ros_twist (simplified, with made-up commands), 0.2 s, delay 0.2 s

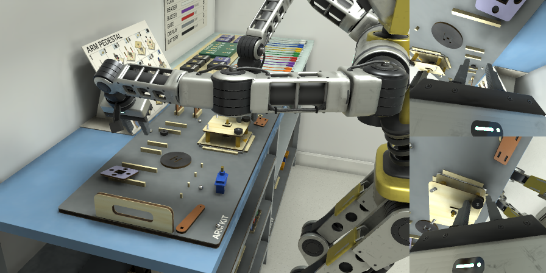R 386 -30 77, 0 0 -100, -83 -56 0, 36. L 613 213 107, 2 -53 -85, 100 4 0, 37. Base. Camera 97 1110 588, 31 -84 -44, -94 -35 1

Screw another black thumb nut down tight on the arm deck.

right_twist: {linear: {x: 0.005, y: -0.023, z: 0.057}, angular: {x: 0.00, y: 0.00, z: 0.02}}
right_gripper: {position: 0.036}
left_twist: {linear: {x: 0.000, y: 0.000, z: 0.000}, angular: {x: 0.00, y: 0.00, z: 0.00}}
left_gripper: {position: 0.037}
cmd_vel: {linear: {x: 0.000, y: 0.000}, angular: {z: 0.00}}
